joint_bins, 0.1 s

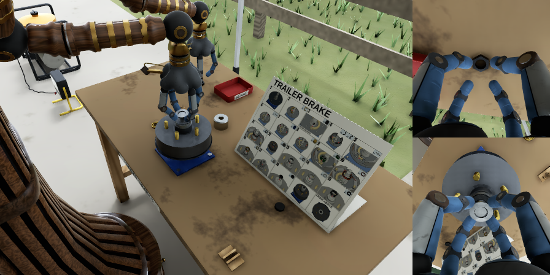R joints 76 -40 -62 113 -34 -91 -21, 443 -98 188, 0 0 -100, 100 -1 0, 38, tips 0 -30 178, 30 0 178, 0 27 178, -28 -1 179. L joints 3 38 -5 32 3 -70 -33, 764 257 59, 0 0 -100, -84 54 0, 52, tips 0 36 179, 35 0 179, 0 -36 179, -35 0 179. Torso joints 673. Base. Camera 22 -794 797, 45 60 -66, 81 -59 0

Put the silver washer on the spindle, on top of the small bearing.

128 128 129 127 128 129 128 30 128 128 128 128 128 128 128 128 128 128 128 128 128 128 128 128 128 128 128 68 128 128 128 128 128 128 128 128 128 128 128 128 128 128 128 128
